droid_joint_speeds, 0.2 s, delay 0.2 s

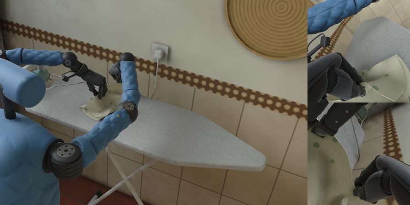R joints 109 16 -71 51 88 -66 -53, 783 -98 944, 43 -14 -89, 22 97 -5, 0, tips 16 44 123, 24 52 126, 6 47 125, -13 47 121. L joints 123 17 -99 83 112 -42 -17, 618 -73 942, 17 -14 -97, -22 96 -18, 0, tips 16 -38 125, 24 -50 125, 6 -53 126, -13 -48 121. Torso joints 175. Camera -645 -861 1930, 77 31 -56, 42 -91 7

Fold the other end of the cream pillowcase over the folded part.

[-0.03, -0.02, 0.00, -0.01, -0.02, 0.03, 0.00, 1.00, 0.000, 0.000, 0.000, 0.000, 0.000, 0.000, 0.000, 0.000, 0.000, 0.000, 0.000, 0.000, -0.04, 0.01, -0.01, 0.00, -0.02, 0.02, -0.02, 1.00, 0.000, 0.000, 0.000, 0.000, 0.000, 0.000, 0.000, 0.000, 0.000, 0.000, 0.000, 0.000, 0.000]
